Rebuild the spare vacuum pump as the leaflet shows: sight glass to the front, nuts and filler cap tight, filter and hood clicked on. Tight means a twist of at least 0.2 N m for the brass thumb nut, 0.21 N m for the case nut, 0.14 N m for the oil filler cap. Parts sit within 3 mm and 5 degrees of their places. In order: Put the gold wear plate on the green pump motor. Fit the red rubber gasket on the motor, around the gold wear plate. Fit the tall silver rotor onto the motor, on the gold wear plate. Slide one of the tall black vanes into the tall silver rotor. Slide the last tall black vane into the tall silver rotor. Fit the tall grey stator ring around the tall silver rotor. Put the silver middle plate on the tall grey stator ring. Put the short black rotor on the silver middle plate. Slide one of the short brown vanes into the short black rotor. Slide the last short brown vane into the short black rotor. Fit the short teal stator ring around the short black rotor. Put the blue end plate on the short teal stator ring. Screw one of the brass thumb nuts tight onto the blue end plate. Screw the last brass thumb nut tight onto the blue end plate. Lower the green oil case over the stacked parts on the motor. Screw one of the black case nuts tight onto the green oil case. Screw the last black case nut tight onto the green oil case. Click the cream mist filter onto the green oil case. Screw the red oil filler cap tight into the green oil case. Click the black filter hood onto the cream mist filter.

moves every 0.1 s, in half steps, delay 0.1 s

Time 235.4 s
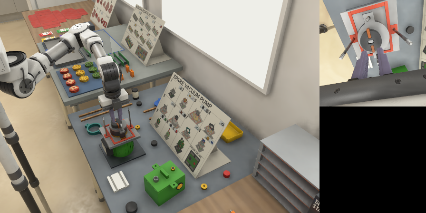C537 R449689477500600500588500547020e406627557

R460470568500506500500
R450492585500508500500
R447500587501510502500
R447502584501510502500
R450506582501512502500
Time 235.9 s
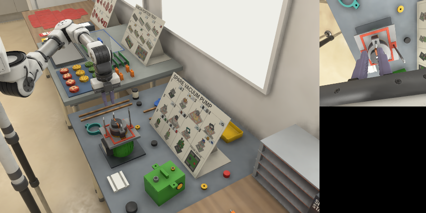C537 R439681495500600500591500542020e385627567

R451516579500512500500
R450530575500512500500
R452552561501512502500
R458570545501510502500
R464584528501510502500
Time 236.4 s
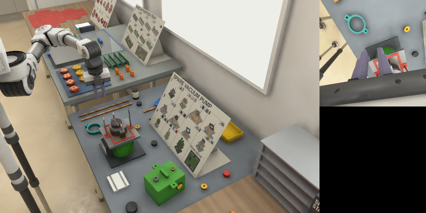C537 R425687515500600500595500531020e357636574

R468592518500508500500e451556500
R468596510500506500500
R469594505
R468588500
R468580496
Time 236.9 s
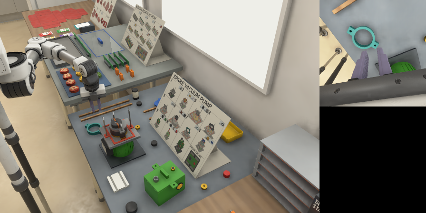C537 R416712520500600500597500525020e344650574

R474562494e475532493
R482542496
R490522497
hold
hold
